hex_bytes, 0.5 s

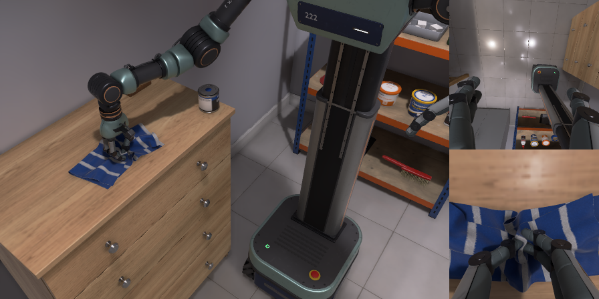R -323 836 874, -1 100 -2, -59 -2 -81, 0, tips 0 -10 145, 12 4 147, -12 4 146. L 397 477 513, 0 100 0, -80 0 60, 126, tips 0 75 145, 12 -74 147, -12 -74 147. Camera 854, -1 68 73, 100 1 0

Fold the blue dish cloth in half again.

8228485AF5928377FEFFF8008008008008008008008008008048067FF800800800000800800800800800800800800800
